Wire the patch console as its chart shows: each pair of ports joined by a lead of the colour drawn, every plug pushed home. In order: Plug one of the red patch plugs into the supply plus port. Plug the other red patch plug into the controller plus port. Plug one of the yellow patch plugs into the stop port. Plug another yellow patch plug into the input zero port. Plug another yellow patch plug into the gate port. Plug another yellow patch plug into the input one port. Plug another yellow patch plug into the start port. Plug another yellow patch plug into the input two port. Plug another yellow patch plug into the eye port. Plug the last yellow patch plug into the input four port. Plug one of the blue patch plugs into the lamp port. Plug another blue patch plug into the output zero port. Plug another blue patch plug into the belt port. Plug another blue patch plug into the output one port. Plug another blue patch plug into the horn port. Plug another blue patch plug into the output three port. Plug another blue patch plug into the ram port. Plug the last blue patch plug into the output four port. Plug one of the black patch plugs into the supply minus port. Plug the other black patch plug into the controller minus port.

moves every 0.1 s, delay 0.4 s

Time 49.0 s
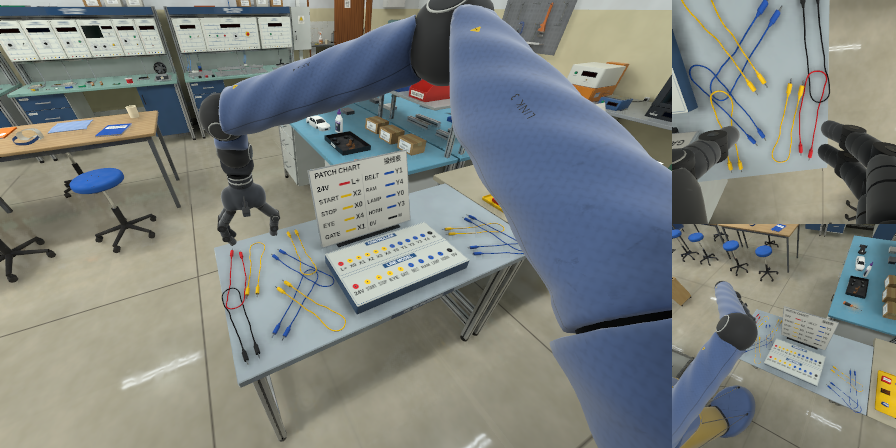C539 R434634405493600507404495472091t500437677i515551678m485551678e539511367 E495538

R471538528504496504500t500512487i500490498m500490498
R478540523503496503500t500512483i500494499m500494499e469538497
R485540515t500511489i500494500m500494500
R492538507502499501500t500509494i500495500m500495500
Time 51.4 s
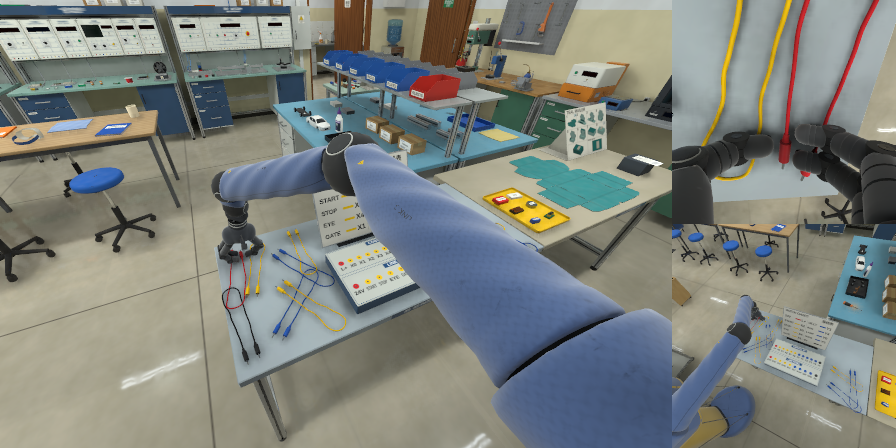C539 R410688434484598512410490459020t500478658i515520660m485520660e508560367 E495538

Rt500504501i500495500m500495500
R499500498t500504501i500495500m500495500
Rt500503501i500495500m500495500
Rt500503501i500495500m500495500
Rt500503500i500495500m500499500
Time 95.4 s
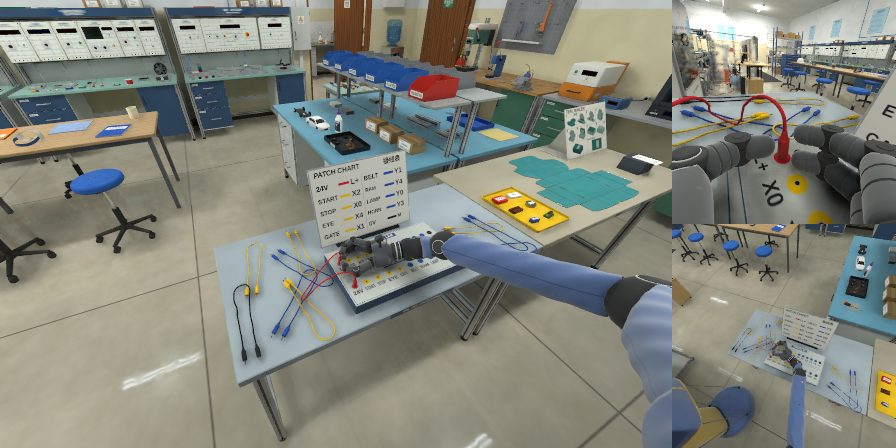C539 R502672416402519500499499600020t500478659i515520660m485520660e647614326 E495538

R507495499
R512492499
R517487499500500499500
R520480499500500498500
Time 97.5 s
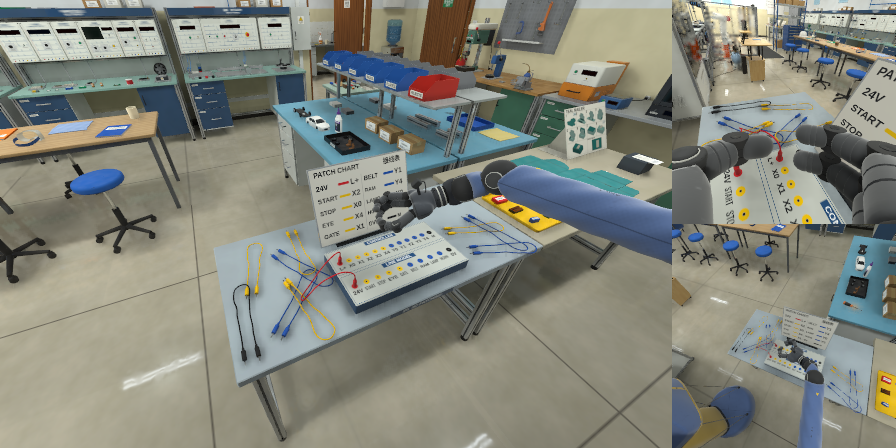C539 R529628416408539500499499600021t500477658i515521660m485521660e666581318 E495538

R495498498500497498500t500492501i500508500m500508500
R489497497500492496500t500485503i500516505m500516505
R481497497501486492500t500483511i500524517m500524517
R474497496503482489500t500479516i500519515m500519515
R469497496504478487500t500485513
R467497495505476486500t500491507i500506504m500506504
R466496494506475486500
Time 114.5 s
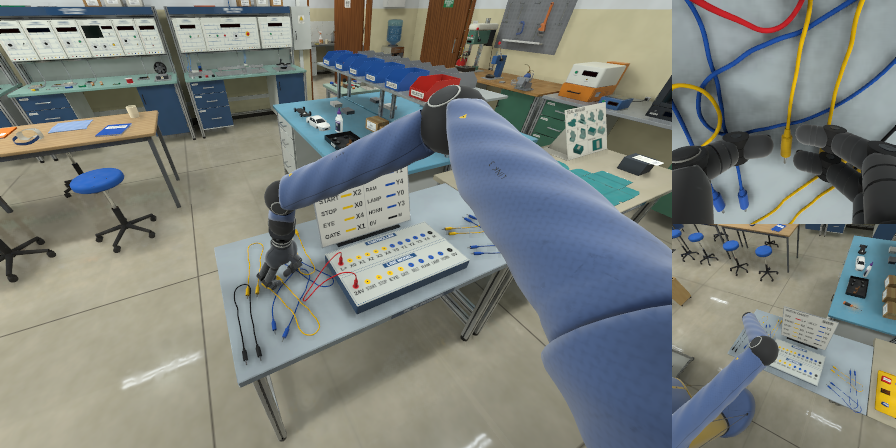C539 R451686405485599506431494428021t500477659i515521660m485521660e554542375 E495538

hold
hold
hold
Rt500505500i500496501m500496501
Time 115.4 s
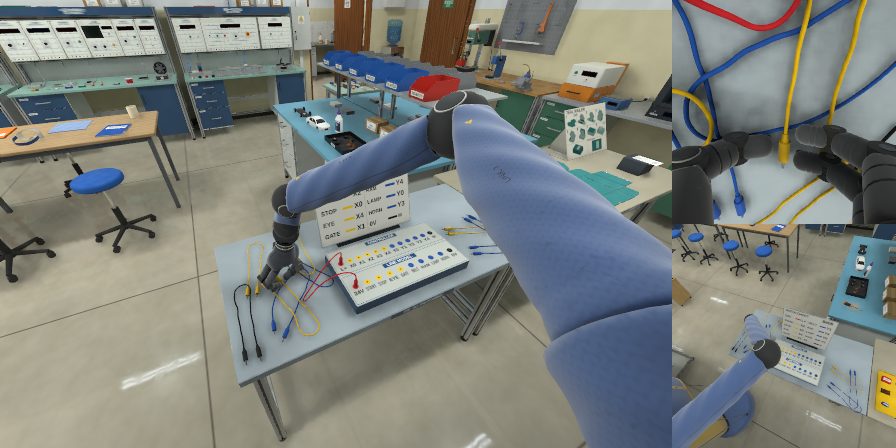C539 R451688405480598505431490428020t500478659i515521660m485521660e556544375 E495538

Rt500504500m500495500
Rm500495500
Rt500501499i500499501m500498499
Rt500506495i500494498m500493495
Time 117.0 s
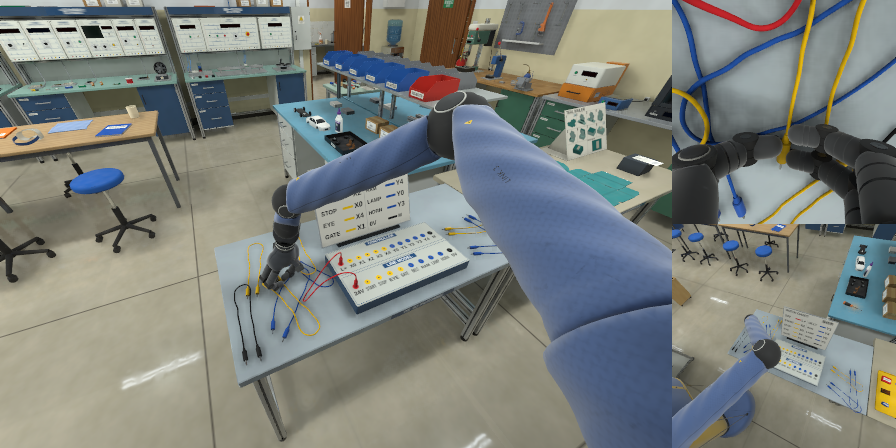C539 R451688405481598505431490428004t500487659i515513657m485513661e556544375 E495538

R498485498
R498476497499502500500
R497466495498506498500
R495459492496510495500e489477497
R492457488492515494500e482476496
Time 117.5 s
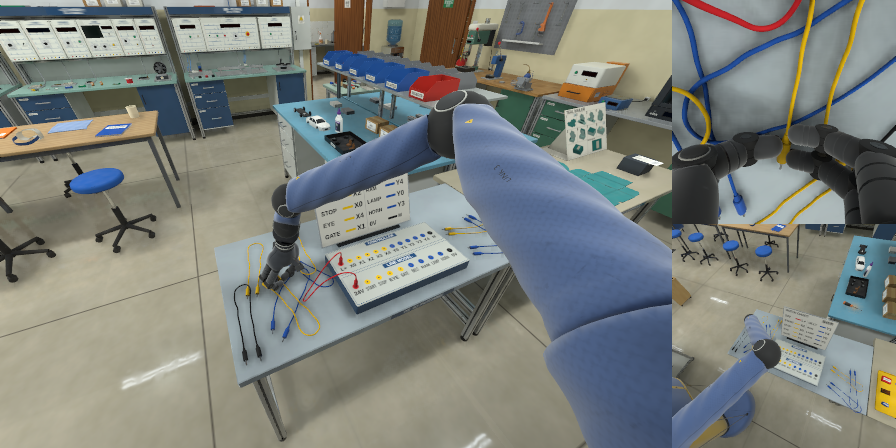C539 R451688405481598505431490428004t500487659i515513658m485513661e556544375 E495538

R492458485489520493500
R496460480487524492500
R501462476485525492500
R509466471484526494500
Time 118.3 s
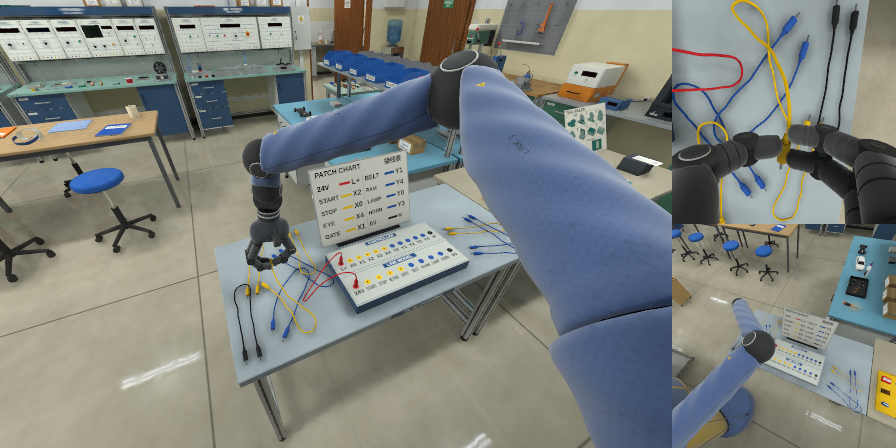C539 R450656394492599489407489466004t500487659i515513658m485513661e553528373 E495538

R521477472483525503500e560527496
R526482480484525505500e568533491
R530488489484525506500e573536486
R535495500485524507500e573530480
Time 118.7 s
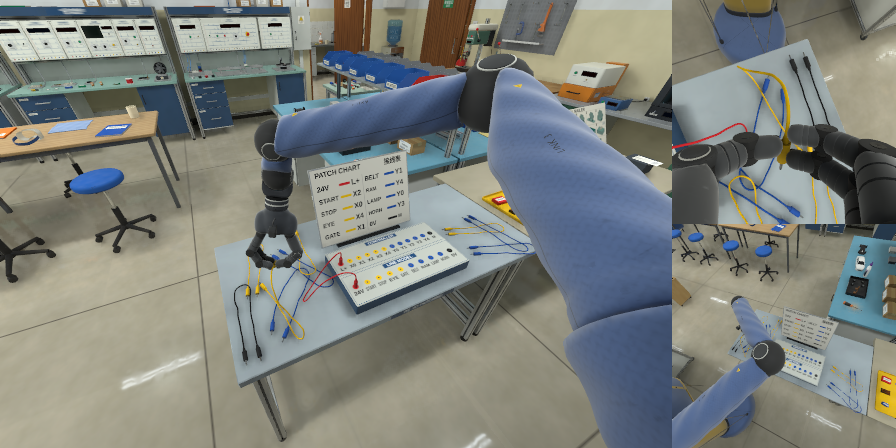C539 R457643380487595471401489507004t500487659i515513658m485513661e569531373 E495538

R538501510487523509500e575533474
R539504515488523510500e574541469
R538505515489523510500e569541464
R538506516490523511500e567541457
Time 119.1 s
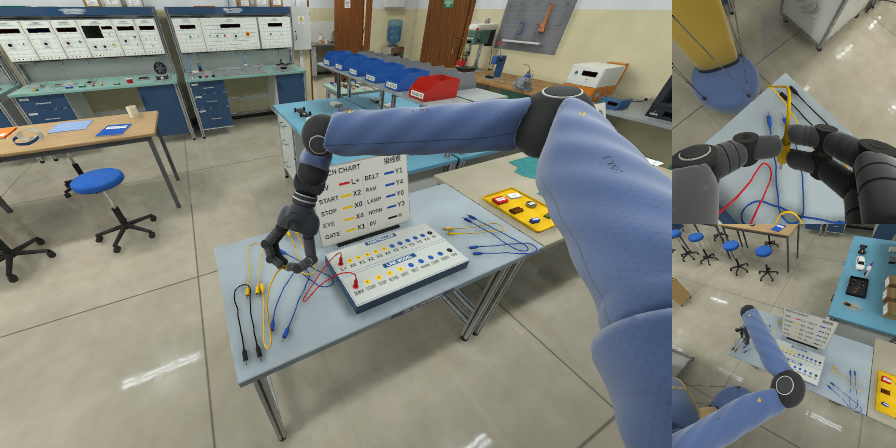C539 R467635372468585459412489546004t500487659i515513658m485513661e597543369 E495538

R539506516492523513500e566539453
R541506516493524513500
R541507516494524514500
R542508515496525515500
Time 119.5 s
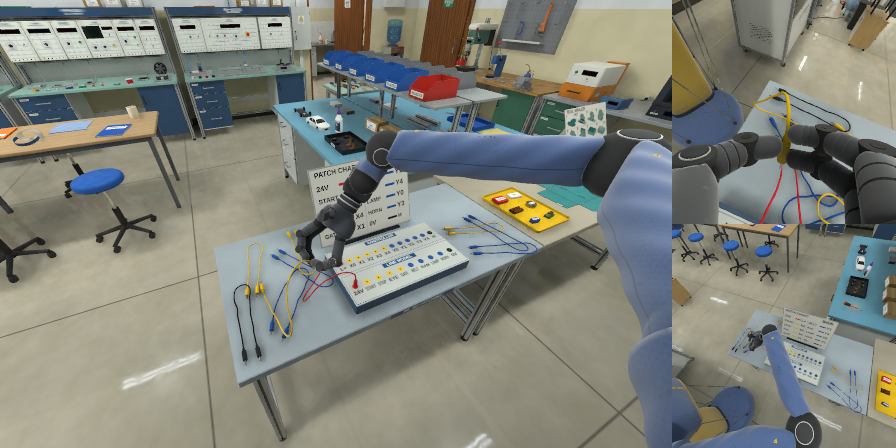C539 R483636378443572461435489575004t500487659i515513658m485513661e628557356 E495538

R542507515497526516500
R542506515498526517500e545523434
R543507515500526517500e538518437
R542508514502526516500e531515442
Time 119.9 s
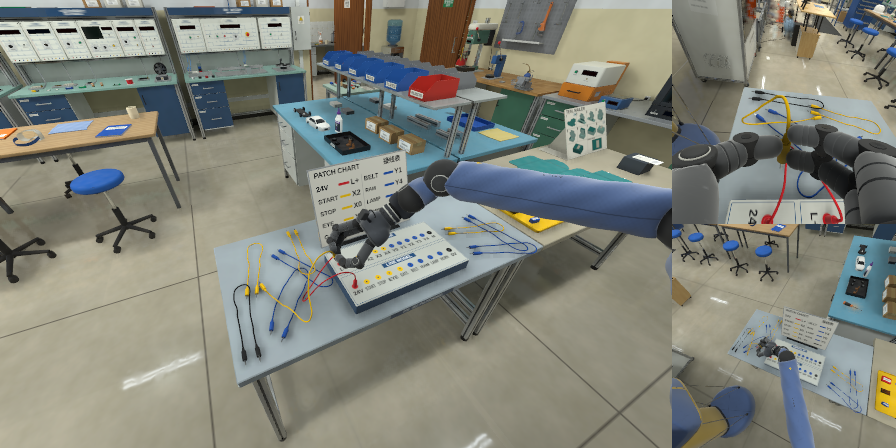C539 R500639386420556478467489594004t500487659i515513658m485513661e655573334 E495538

R536514513503523514500e521515455
R529521512504519512500e511517470
R520529509503514509500
R511534504502509506500
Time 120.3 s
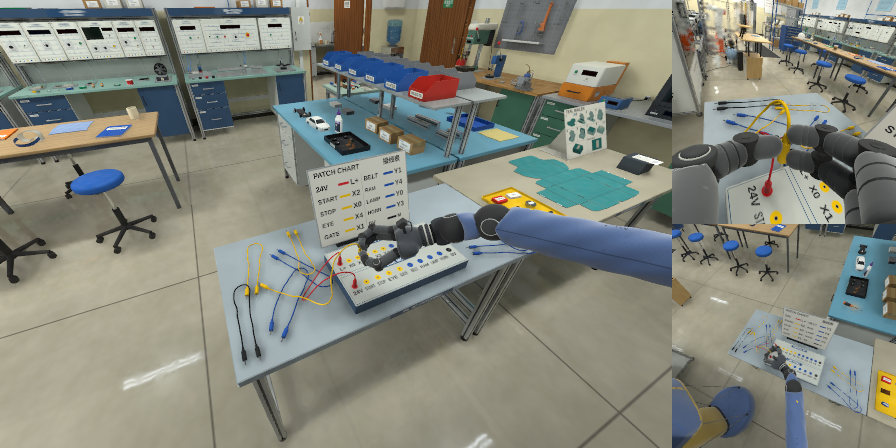C539 R518642394407535511507490599004t500487659i515513658m485513661e674582307 E495538

R503533501502505503500
R500527499
R499517498
R499510498
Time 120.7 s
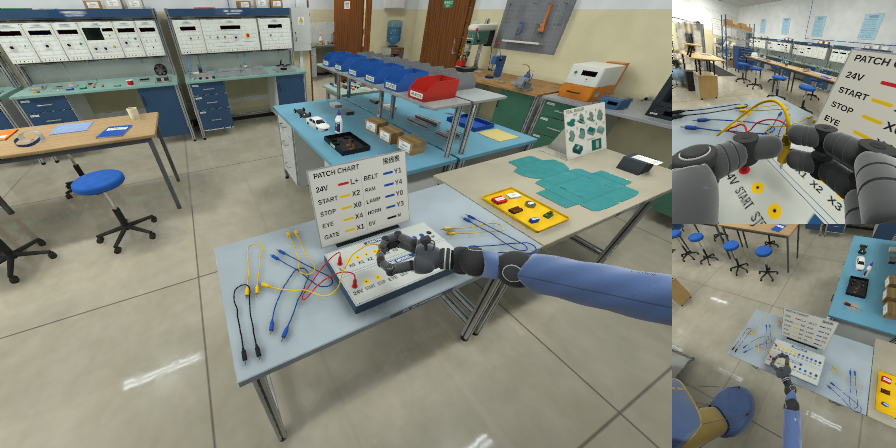C539 R532650401409519537536489593004t500487659i515513658m485513661e679589293 E495538

R498504498
hold
R499499499
hold
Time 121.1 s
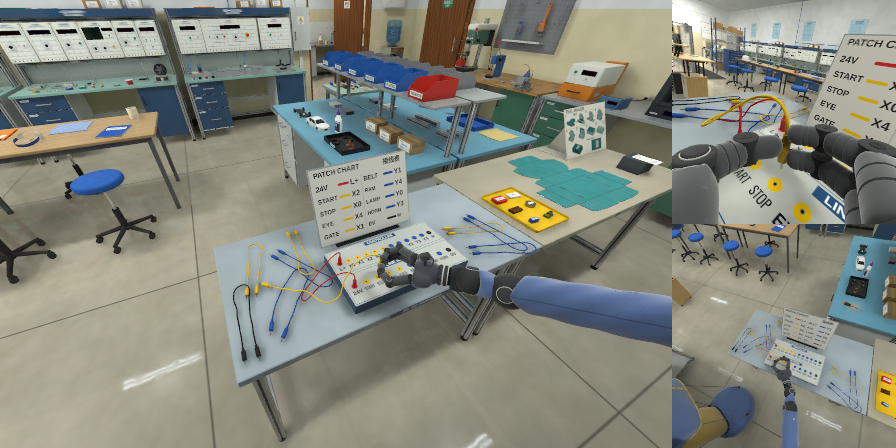C539 R533662401410516541540489591004t500487659i515513658m485513661e678595293 E495538

hold
R499501499498500500500
R499503499497500500500
R498503499
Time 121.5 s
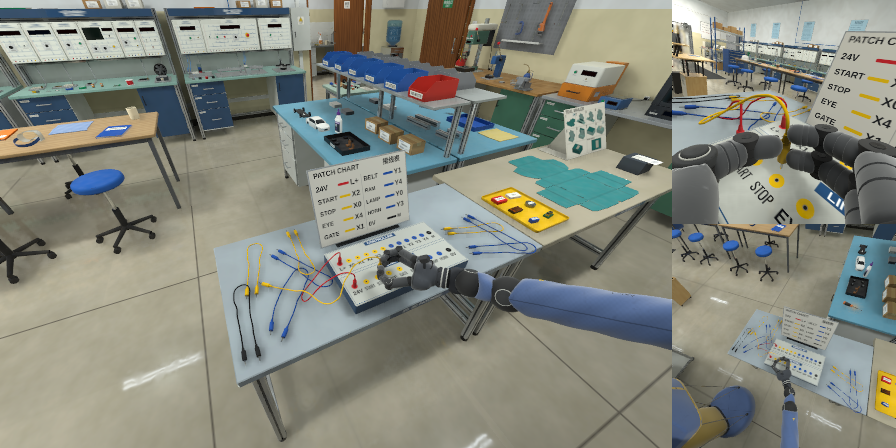C539 R533663401410516541540489591004t500487659i515513658m485513661e677596293 E495538

R498503499499500500500
R499504499
R500504498499500500500
R499504498e499500502
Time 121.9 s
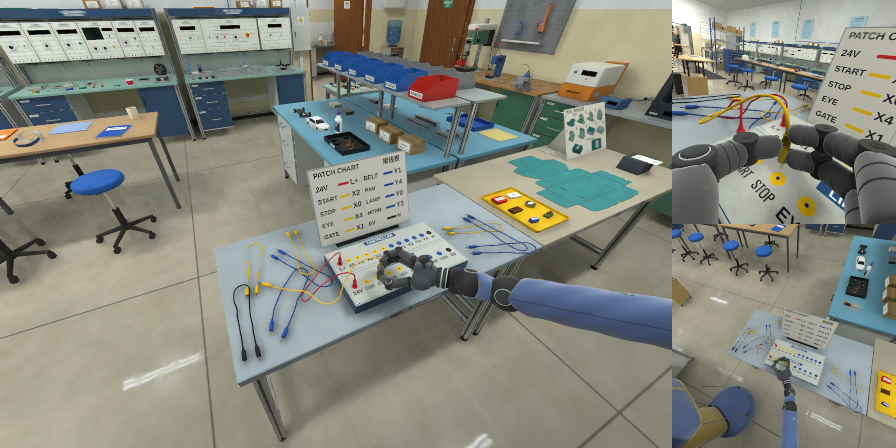C539 R533664401410517541540491591004t500487659i515513658m485513661e677596293 E495538

R499504499e499500503
R499503500
R499502500
R499501499
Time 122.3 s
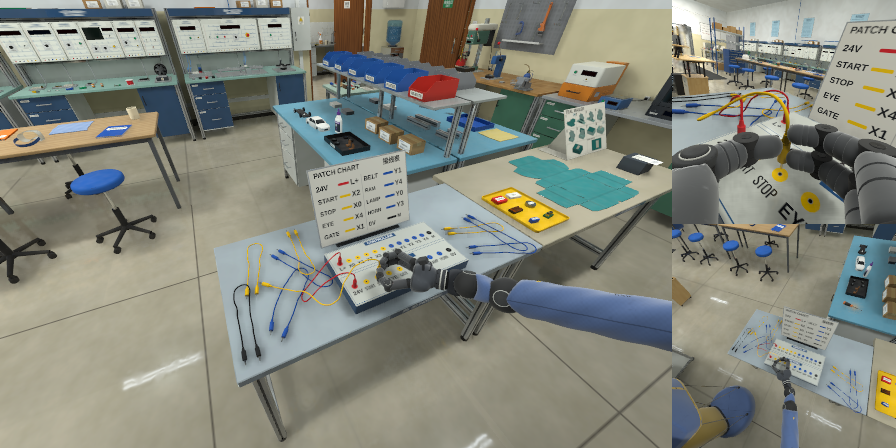C539 R533667400410517541540493591004t500487659i515513658m485513661e677597294 E495538

R500502499
R500502499
hold
R499500499
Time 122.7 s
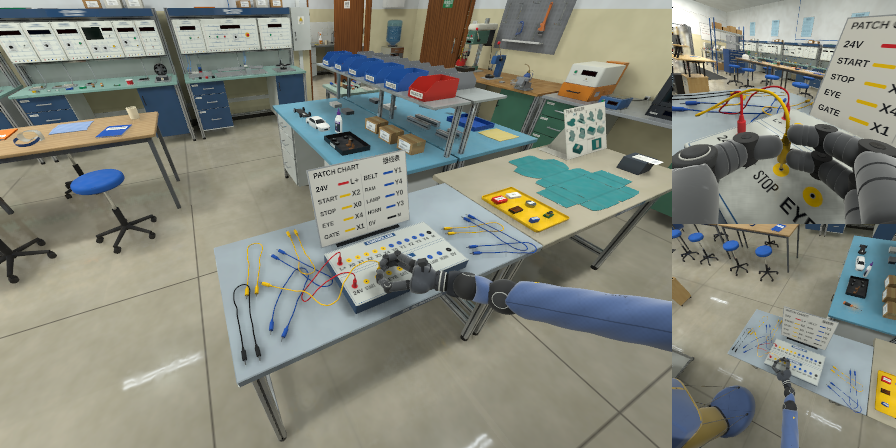C539 R533668401410517541540493591004t500487659i515513658m485513661e676597295 E495538

hold
hold
R499500499
R499502499
R499505498
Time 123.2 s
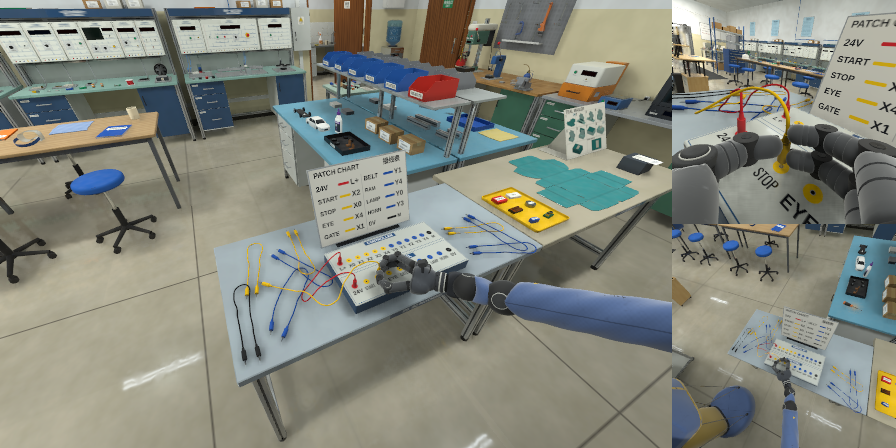C539 R533669401410517541540493591004t500487659i515513658m485513661e676598295 E495538

R499506498
R499506498
R499507498
R499508499
R499508499
R499508499
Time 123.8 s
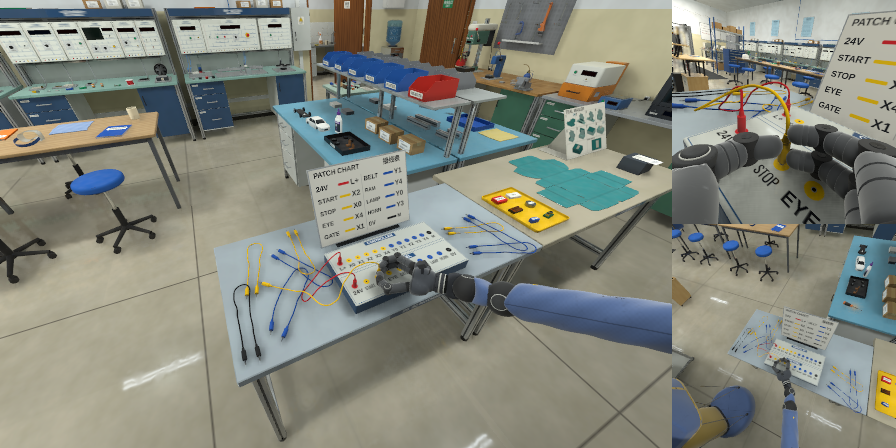C539 R533671401410517541540493591004t500487659i515513658m485514661e676599295 E495538

R499508499
hold
hold
R499499499500500500500
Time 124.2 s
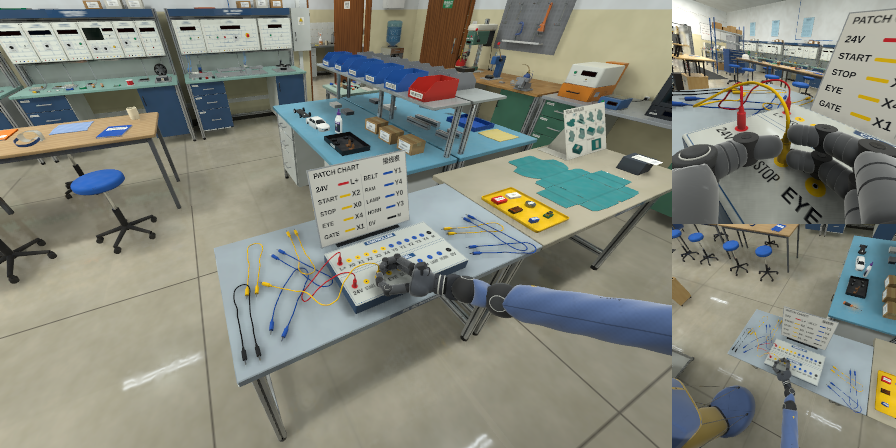C538 R533672401410517541540493591004t500487659i515513658m485513661e675600296 E495538

hold
hold
hold
R499498498
hold
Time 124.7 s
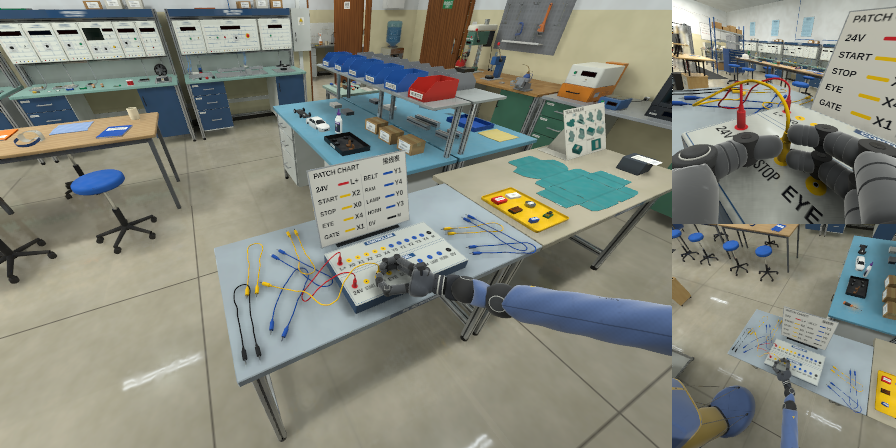C538 R533673401410517541540493591004t500487659i515513658m485513661e675600296 E495538

hold
R499498499
Rt500514491
Rt500508494i500497498m500490494
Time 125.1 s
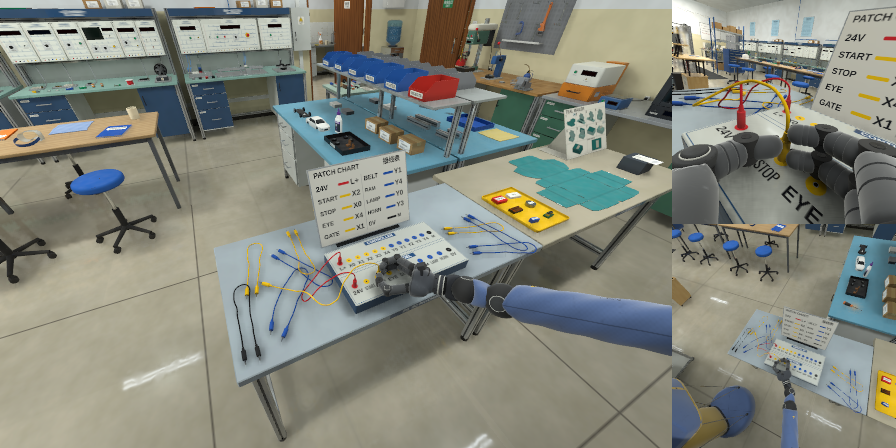C539 R533672401410517541540493591004t500487659i515513658m485513661e675600295 E495538

Rt500498498i500504501m500501498
Rt500491500i500508502m500507499
Rt500490500i500509502m500508499
Rm500508500
Rt500497500i500502501m500503500
hold
R500499499
R502501498
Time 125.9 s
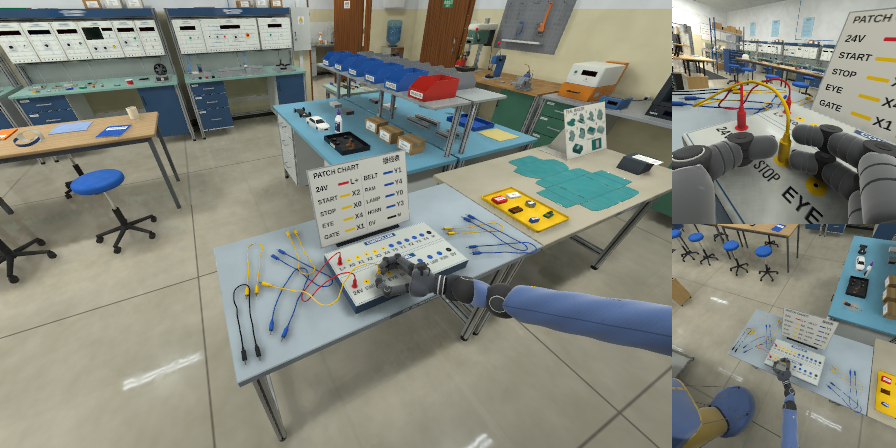C539 R533672400410517541540493591016t500480658i515519659m485518660e675600295 E495538

R505502496
R509498494
R514492492500500499500
R519482491500501498500
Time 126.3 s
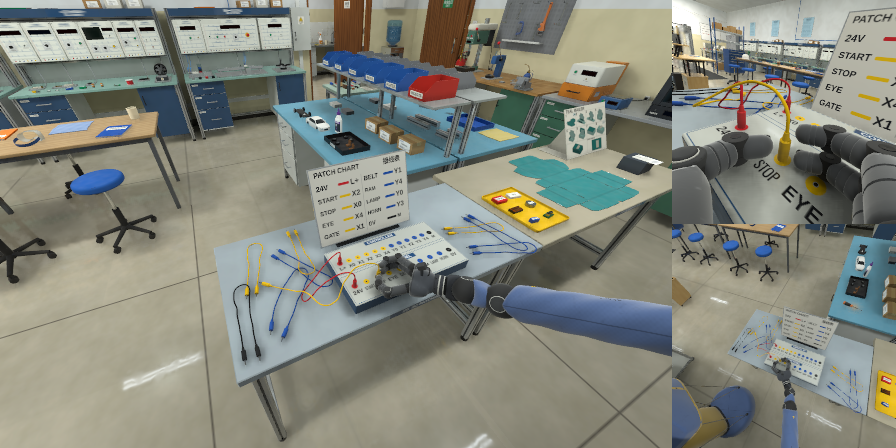C539 R533672400410517541540493591022t500477658i515521660m485521660e675600295 E495538

R520473490499501498500
R521463489498500496500
R521454489497500494500
R521446489497500493500
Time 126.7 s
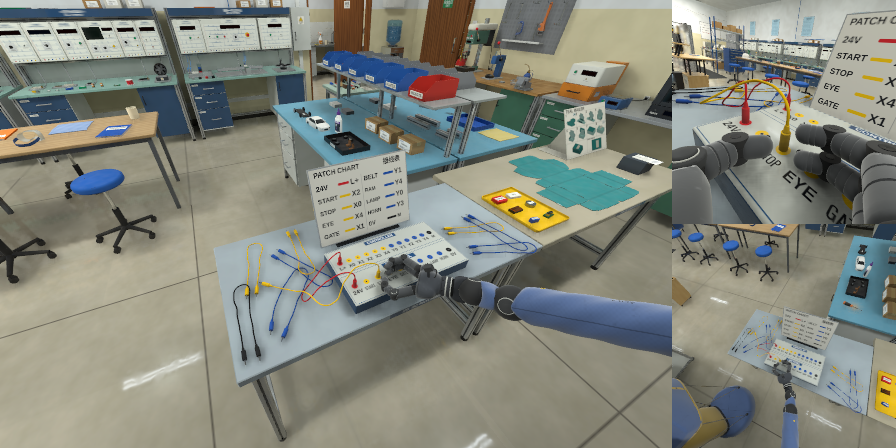C539 R538671398411518541540492591022t500477658i515521660m485521660e677597292 E495538

R521441489497500492500
R520445490497499493500
R517453491497499494500
R511467494497500495500
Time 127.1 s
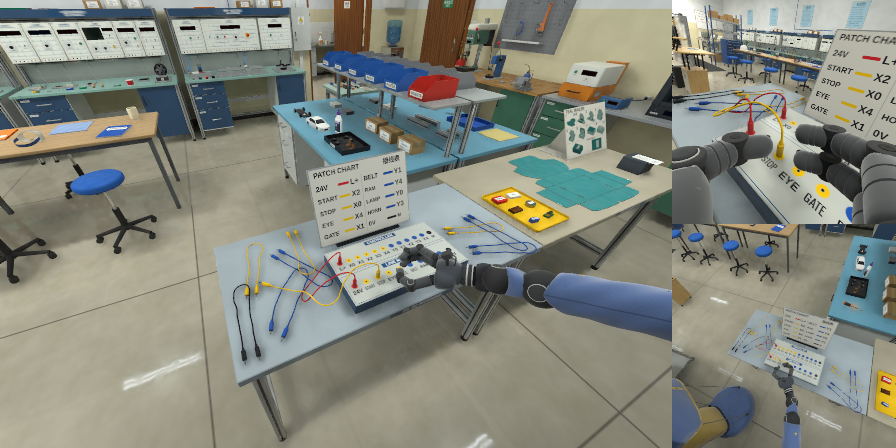C539 R548654394413525542541493591022t500477658i515521660m485521660e685584282 E495538

R505480497
R502490498
hold
hold
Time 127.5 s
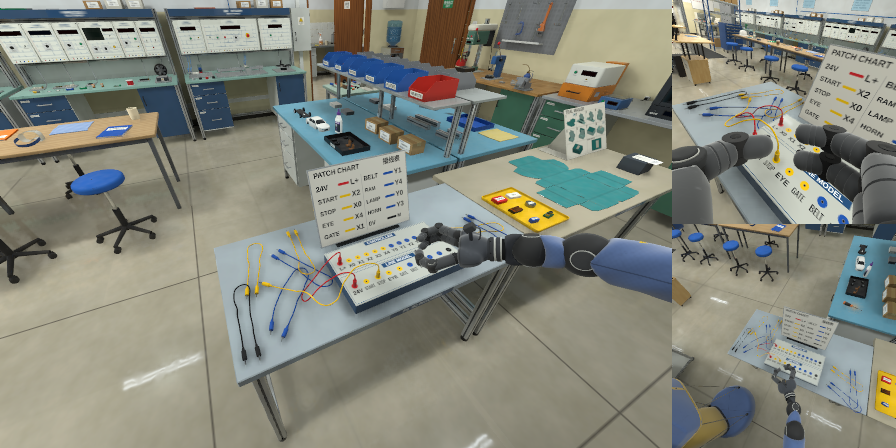C538 R557633390416536541541492591022t500477658i515521660m485521660e691569270 E495538

hold
hold
hold
R498499499
hold
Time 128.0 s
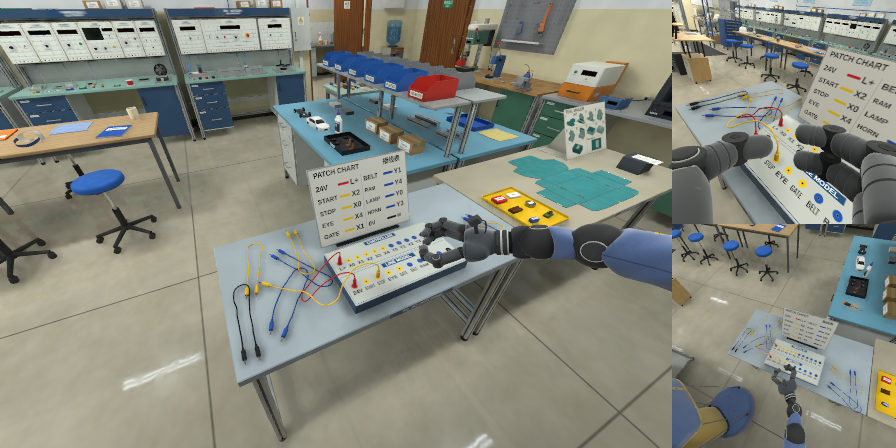C539 R558629389416537540541493591022t500477658i515521660m485521660e691567268 E495538

hold
R498498499500499499500
R496497499500497498500
R492496500499493497500
R484495502498487495500e493506525
R477495504498482492500e487508542
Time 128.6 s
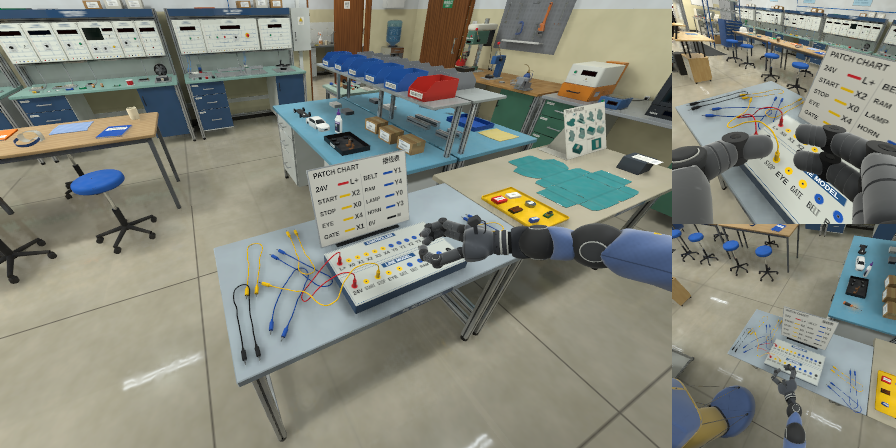C539 R558630389416537540540493591022t500477658i515521660m485521660e691567268 E495538

R469495504498478490500e480508557
R464496504499475488500
R463497505500475488500
R464497505500476489500
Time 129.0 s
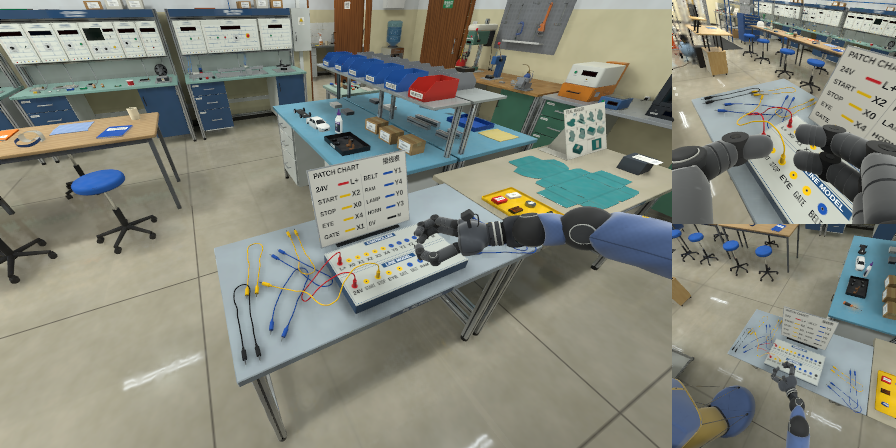C538 R553629390414543527526492596022t500477658i515521660m485521660e690568274 E495538

R464496504501476489500
R463496504503475488500e450483571
R463496504504475488500e445477569
R462496503505476489500e443473563
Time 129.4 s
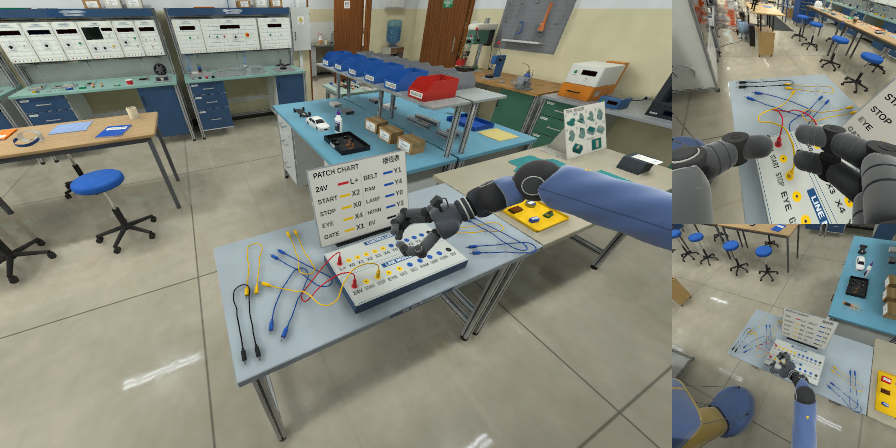C539 R538628391417556496490492599022t500477658i515521660m485521660e679571301 E495538

R462496503506476489500
R462497503507475490500
R462498503507475491500
R461498502508475492500
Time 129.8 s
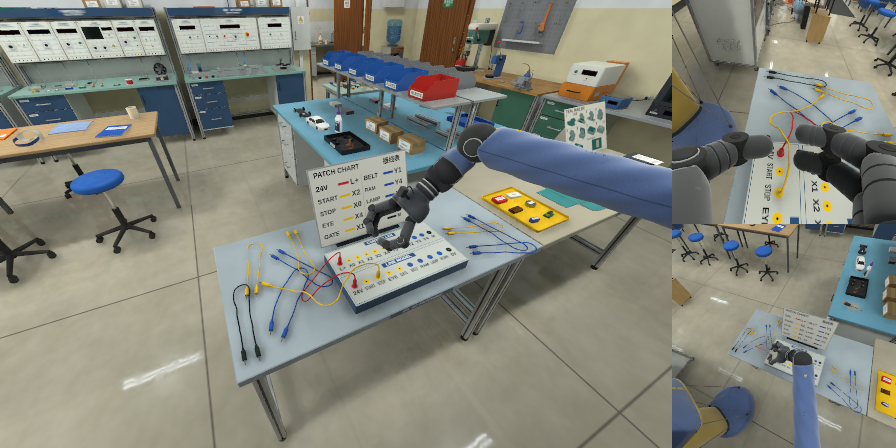C539 R524628392432568472454491588022t500477658i515521660m485521660e659566330 E495538

R461498500510475492500e431464536
R461500499511474493500e430451529
R462502500511474494500e429440521
R463506501512474495500e429445515
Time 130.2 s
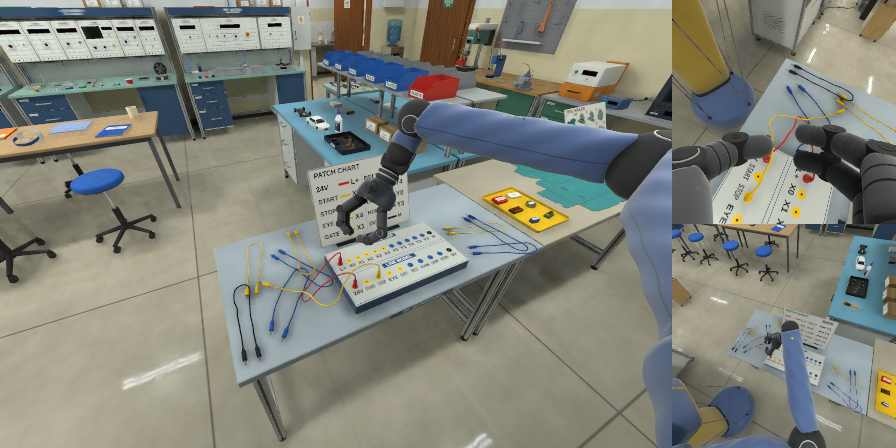C539 R509628394455579458425491565022t500477658i515521660m485521660e632554353 E495538

R464511500513474497500e435462511
R465516500513473499500
R465518501513473500500
R464519501513473501500
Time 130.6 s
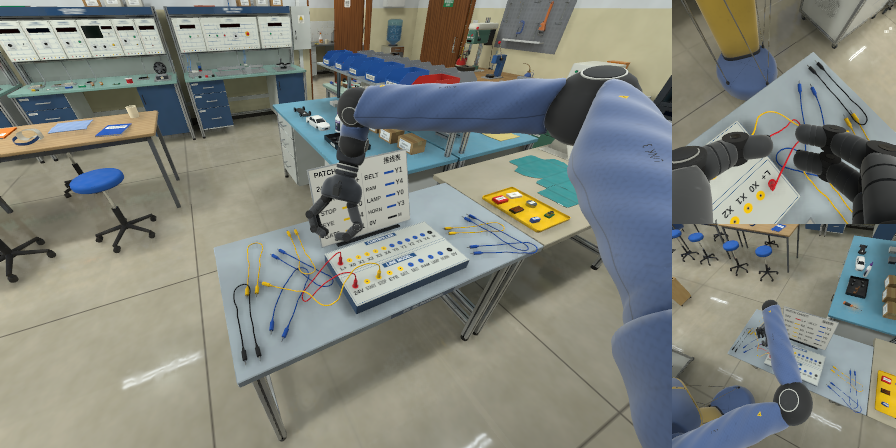C539 R495629394476587457406491534022t500477658i515521660m485521660e603533365 E495538

R466520501512473502500
R467521501512473504500e467497502
R467521501512473506500
R467520500511474507500
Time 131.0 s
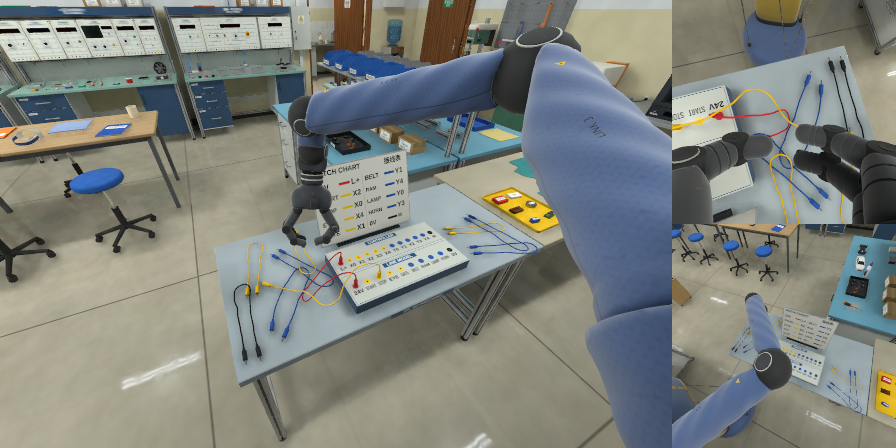C539 R478637395495595470401491487022t500477658i515521660m485521660e577521369 E495538

R466520499510474508500
R466520499510473510500
R467521500509473511500e492511503
R470524500507475510500e493513503
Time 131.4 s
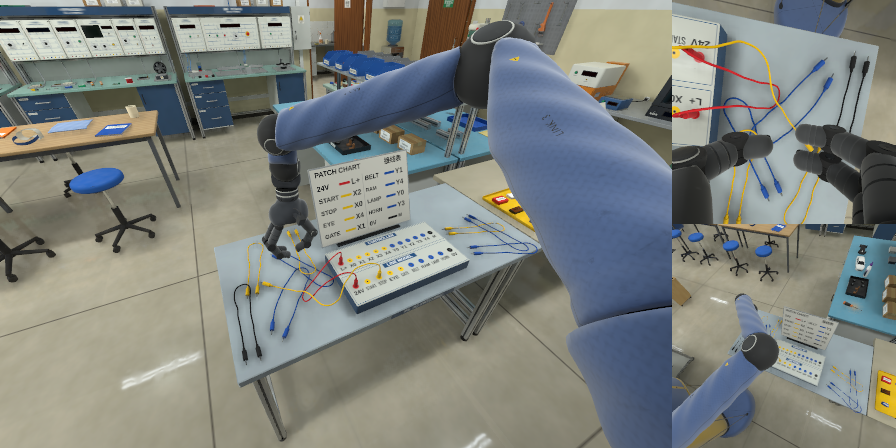C539 R464647397499599485416491446022t500477658i515521660m485521660e561519371 E495538

R474529500505479509500
R480535500504484508500
R488536500502490506500
R494533499501495504500
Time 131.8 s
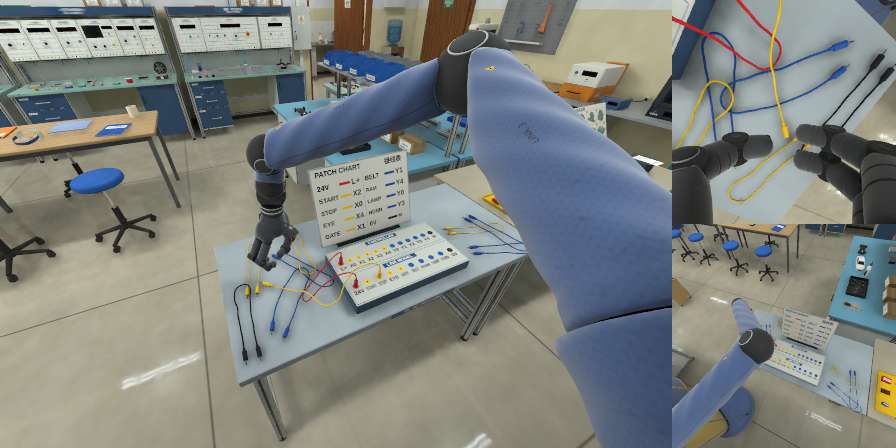C539 R452655398491599495442490419022t500477658i515521660m485521660e554522371 E495538

R497525499
R499515499e499513502
Re500506501
hold
